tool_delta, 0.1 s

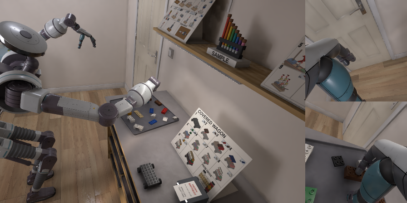R 54 827 1351, 0 100 3, -1 -3 100, 28, tips 21 24 154, 22 92 154, 9 54 93. L -552 536 1703, 0 100 0, -78 0 -62, 119, tips 21 14 152, 30 -130 154, 6 -130 154. Camera 866, 6 53 84, 99 -11 0

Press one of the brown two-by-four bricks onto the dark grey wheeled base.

R499497518505501500499t500500499i500499501m500500499 L501496501500500500500
